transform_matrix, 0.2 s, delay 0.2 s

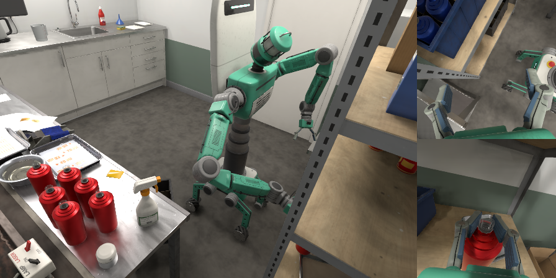R 599 -453 763, 98 -12 -18, -12 -99 0, 20. L 383 175 758, 30 -43 -85, -82 -57 0, 116. Base. Camera 525 -1276 1622, -42 71 -57, 83 55 7
right matrix: 0.174 -0.122 0.977 0.599 -0.023 -0.992 -0.120 -0.453 0.985 -0.001 -0.175 0.763; gripper: 0.020
left matrix: 0.487 -0.819 0.304 0.383 -0.694 -0.574 -0.434 0.175 0.530 0.001 -0.848 0.758; gripper: 0.116
base: 0.000 0.000 0.000

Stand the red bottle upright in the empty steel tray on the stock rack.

right matrix: 0.175 -0.146 0.974 0.686 -0.026 -0.989 -0.143 -0.490 0.984 -0.001 -0.177 0.751; gripper: 0.000
left matrix: 0.487 -0.819 0.304 0.383 -0.693 -0.574 -0.436 0.175 0.531 0.002 -0.847 0.758
